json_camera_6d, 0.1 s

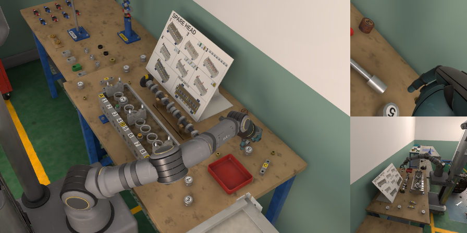R 278 99 1369, -2 70 72, 84 -38 39, 42, tips 13 2 105, 12 77 105, 6 37 62. Base. Camera 1101, 2 -70 -72
{"arm": {"position": [0.278, 0.099, 1.369], "rotation": [-0.541, -0.611, 0.577, 0.841, -0.378, 0.388], "gripper": 0.042, "thumb": [0.013, 0.002, 0.105], "index": [0.012, 0.077, 0.105], "middle": [0.006, 0.037, 0.062]}, "base": [0.000, 0.000, 0.000]}

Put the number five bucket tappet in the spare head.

{"arm": {"position": [0.278, 0.100, 1.369], "rotation": [-0.546, -0.606, 0.579, 0.838, -0.382, 0.391], "gripper": 0.042, "thumb": [0.013, 0.002, 0.105], "index": [0.012, 0.077, 0.105], "middle": [0.006, 0.037, 0.062]}, "base": [0.000, 0.000, 0.000]}
